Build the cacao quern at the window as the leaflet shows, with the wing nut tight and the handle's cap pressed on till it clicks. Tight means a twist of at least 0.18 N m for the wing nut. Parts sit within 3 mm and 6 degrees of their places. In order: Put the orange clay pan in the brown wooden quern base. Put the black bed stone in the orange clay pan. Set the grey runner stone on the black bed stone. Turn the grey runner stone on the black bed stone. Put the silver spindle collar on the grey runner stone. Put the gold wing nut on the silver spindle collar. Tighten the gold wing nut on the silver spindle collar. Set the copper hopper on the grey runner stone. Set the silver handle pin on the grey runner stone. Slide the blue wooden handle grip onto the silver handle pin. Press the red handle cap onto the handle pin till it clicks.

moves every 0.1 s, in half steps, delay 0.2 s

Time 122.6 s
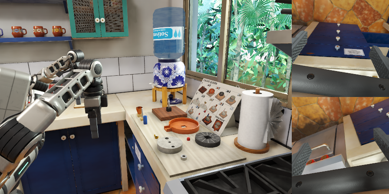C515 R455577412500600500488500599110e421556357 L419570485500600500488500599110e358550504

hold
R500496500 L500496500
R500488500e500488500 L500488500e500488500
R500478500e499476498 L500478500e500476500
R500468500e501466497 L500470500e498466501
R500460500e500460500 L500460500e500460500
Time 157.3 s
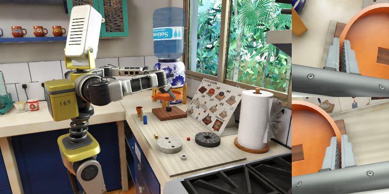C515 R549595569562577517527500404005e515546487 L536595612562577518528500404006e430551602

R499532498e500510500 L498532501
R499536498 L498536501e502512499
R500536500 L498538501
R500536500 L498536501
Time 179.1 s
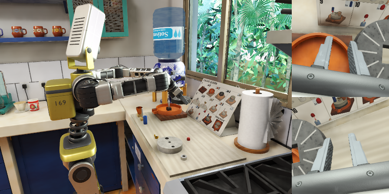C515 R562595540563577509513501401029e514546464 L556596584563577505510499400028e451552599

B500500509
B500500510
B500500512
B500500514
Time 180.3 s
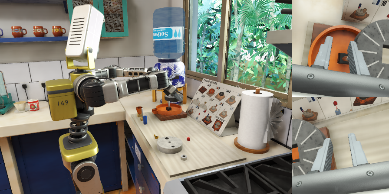C515 R555595556562577516524501403029e515546476 L544596599562577513521499402028e438552602

B500500515
B500500513
B500500512
B500500510
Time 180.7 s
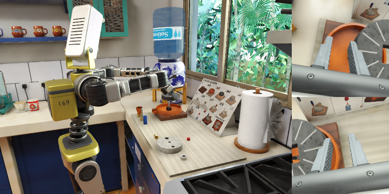C515 R551595563561577519528501404029e516546481 L538596606562577516526499403028e432552603

B500500508
B500500506
B500500505
hold
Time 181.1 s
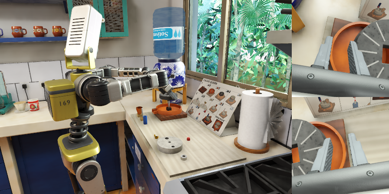C515 R549595568560577521531501405029e516546484 L534596610561577518529499404028e429552604

hold
hold
R491490513504498500500 L508490480
R489490519504500500500 L511490477498506496500
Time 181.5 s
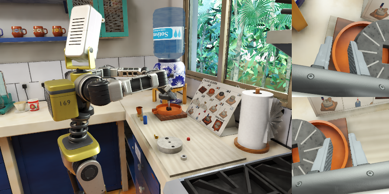C515 R548595569560577521532501405029e516546485 L533596611561577518530499405028e428552604

R488494521504502500500 L516492474498510496500
R488500521505504502500 L521496474496514497500
R488502521505504502500 L522500472494514496500
R486504522506504499500 L523504469494514496500
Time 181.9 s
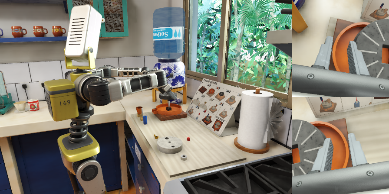C515 R548595569561577518529500404027e515546487 L535596611561577518528500404027e428552604

R485508523506502499500 L520506468496514496500
R485510523 L515510468
R485514523 L514512464
R485516523 L511514463
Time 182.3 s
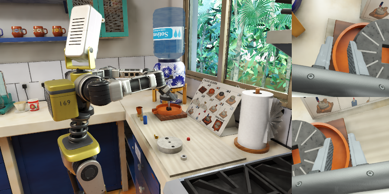C515 R549598570563577514523500403027e513547490 L537599612562577515523500403027e430554603

R485518523 L511516463
R485518523 L511518463
R485518523 L511516463
R485518523508494503500 L510516462
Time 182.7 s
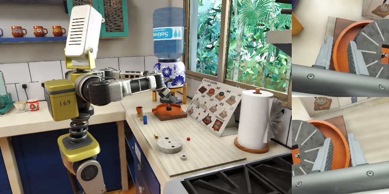C515 R549603570563577514523499403027e512550491 L537604612562577515523500403026e431556602

R485516523 L510516462
R485516523 L513516463
R483512524 L513512463
R483508524 L510508462
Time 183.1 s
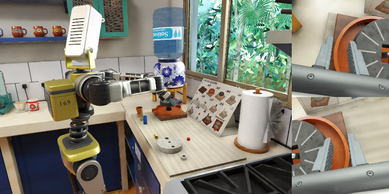C515 R549609570562577514523500403027e512553491 L537609612562577515523500403026e431558602

R483502524 L510502462
hold
hold
hold
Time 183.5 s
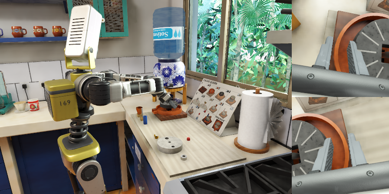C515 R549612570562577514523500403027e511555491 L537612612562577515523501403026e431560602

hold
R485494523 L515492462494510496500
R482494522507496501500 L514494460
R482496522507498501500 L514496460494512496500
R482498522 L512496461
R482498522507496501500 L514498460
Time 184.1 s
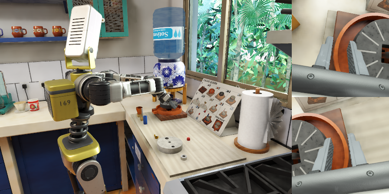C515 R549612570563577513522499402027e511555491 L537612612562577515522501403026e431560601

R482498522507496501500 L513500458494510496500
R485500523 L511500459
R486502525 L512500461
R486502525 L512502461
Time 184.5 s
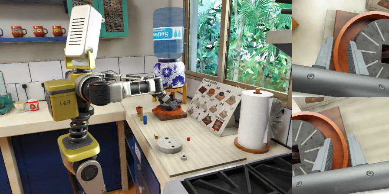C515 R548614569563577512520499402027e511556492 L537614612562577514521501402026e432561601

R483502524 L512502461
R483500524 L512502461
R483498524 L512500461
R486498525 L512498461
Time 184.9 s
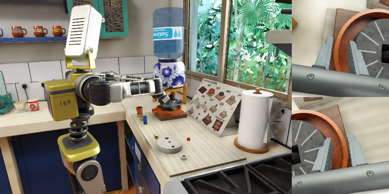C515 R548616569563577512520499402027e511557492 L537616612562577514521501402026e432562601

hold
hold
hold
L511494459
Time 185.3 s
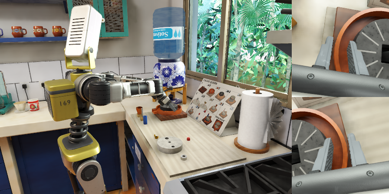C515 R548617569563577512520499402027e510558492 L538617612562577514521501402026e432563601

R485494523
R485496523 L510498462
R484498526 L510500462
R486500525 L510500462
R486502525 L512500461
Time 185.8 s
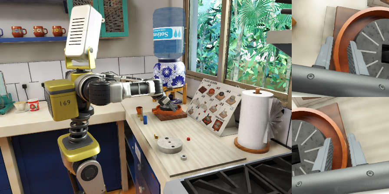C515 R548617569563577512520499402027e510558492 L537618611562577514521501402026e432563600

R485502523 L512502461
R483500524 L512502461
R484498526 L512500461
R484498526 L512498461
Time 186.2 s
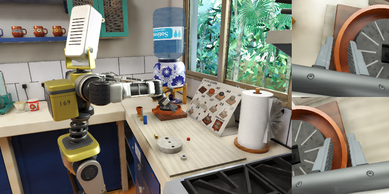C515 R548619569563577512520499402027e510559493 L537619612562577514521501402026e432564600

hold
L510498462
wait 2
R485498523 L511498463
R486498520 L512498465
R485498519 L511498468
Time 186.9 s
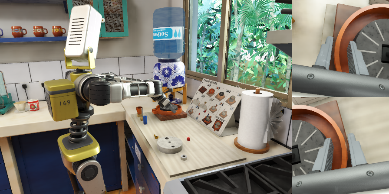C515 R548620569563576512520499402027e510560493 L537620612563577514521501402026e432564600

R485496514 L509498473
R487496513 L507498474
R488496512505496502500 L506498475
L506498475495506498500
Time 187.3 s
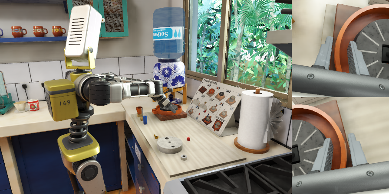C515 R548620569563577513521500402028e511559492 L538620612563577513520500402027e432564600

hold
hold
R489496510 L505498479
R490496507 L504498485
